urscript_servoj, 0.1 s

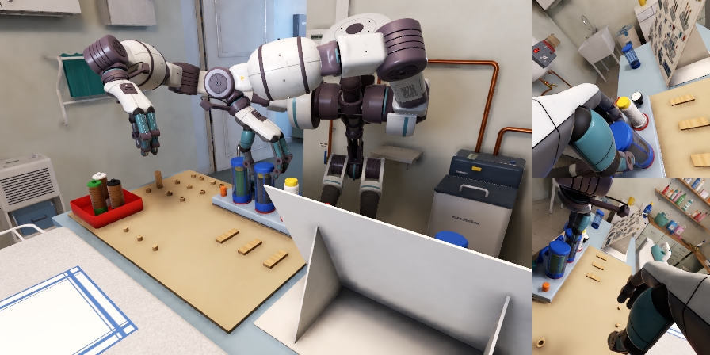R joints -28 118 78 77 126 -77 -47, 791 -435 231, 0 0 -100, 47 88 0, 55, tips 21 21 153, 30 96 155, 6 95 155. L joints 153 -2 -107 81 111 -115 167, 685 -136 158, 0 0 -100, 4 -100 0, 47, tips 22 -24 153, 30 -92 155, 5 -91 154. Torso joints 279. Base. Camera 1444 192 479, -85 -36 -38, -38 92 -2
servoj([-0.4925, 2.0513, 1.3585, 1.3440, 2.2037, -1.3490, -0.8273]) # right
rq_move(138) # right
set_thumb([0.021, 0.021, 0.153]) # right
set_index([0.030, 0.096, 0.155]) # right
set_middle([0.006, 0.095, 0.155]) # right
servoj([2.6633, -0.0323, -1.8610, 1.4121, 1.9444, -2.0081, 2.9183]) # left
rq_move(155) # left
set_thumb([0.022, -0.024, 0.153]) # left
set_index([0.030, -0.092, 0.155]) # left
set_middle([0.005, -0.091, 0.154]) # left
set_torso([0.279])
set_base([0.000, 0.000, 0.0000])

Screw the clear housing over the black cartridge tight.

servoj([-0.4922, 2.0503, 1.3587, 1.3444, 2.2039, -1.3493, -0.8278]) # right
set_thumb([0.021, 0.020, 0.153]) # right
servoj([2.6907, -0.0282, -1.8803, 1.4504, 1.9134, -1.9668, 2.8286]) # left
rq_move(187) # left
set_thumb([0.024, -0.052, 0.146]) # left
set_index([0.030, -0.071, 0.150]) # left
set_middle([0.006, -0.081, 0.152]) # left
set_base([0.000, 0.000, 0.0001])
